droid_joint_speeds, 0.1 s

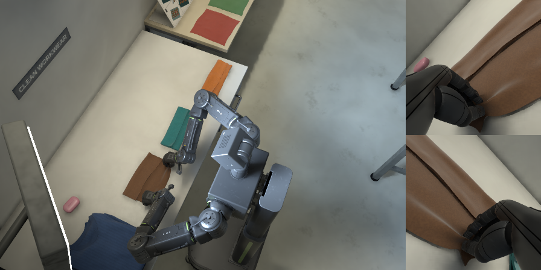R joints 80 33 -126 118 18 -71 115, 433 -99 820, 2 -1 -100, 100 0 2, 0, tips 14 33 103, 19 46 105, 3 45 104, -11 40 103, -23 42 92. L joints 69 40 -112 119 15 -72 103, 436 112 820, 3 0 -100, -100 0 -3, 0, tips 14 -33 104, 18 -46 106, 3 -44 105, -11 -39 102, -24 -41 92. Torso joints 759. Base. Camera -8 613 2641, 17 -46 -87, -92 -39 3

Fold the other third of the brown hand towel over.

[0.21, 0.07, 0.11, 0.01, 0.40, 0.13, -0.25, 1.00, 0.001, 0.010, -0.008, 0.000, 0.000, 0.000, 0.000, 0.000, 0.000, 0.000, 0.000, 0.000, 0.000, 0.000, 0.000, 0.23, 0.04, 0.16, 0.01, 0.48, 0.05, -0.27, 1.00, 0.000, 0.000, 0.000, 0.000, 0.000, 0.000, 0.000, 0.000, 0.000, 0.000, 0.000, 0.000, 0.000, 0.000, 0.000, 0.001, 0.000, 0.000, 0.00]
